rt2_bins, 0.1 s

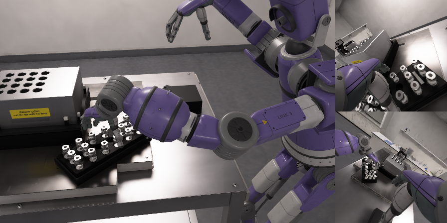R 389 -76 321, 0 0 -100, 100 0 0, 96, tips 15 -12 123, 21 106 124, 4 106 125, -13 107 122. L 661 98 102, -3 -5 -100, -62 79 -2, 96, tips 15 21 119, 21 -111 122, 4 -115 121, -13 -114 117. Camera 573 817 654, -11 -82 -56, -99 13 0

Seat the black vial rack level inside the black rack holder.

0 128 128 128 128 128 128 0 128 128 128 128 128 128 128 128 128 128 128 128 126 129 142 128 128 128 0 128 128 128 128 128 128 128 128 128 128 128 128
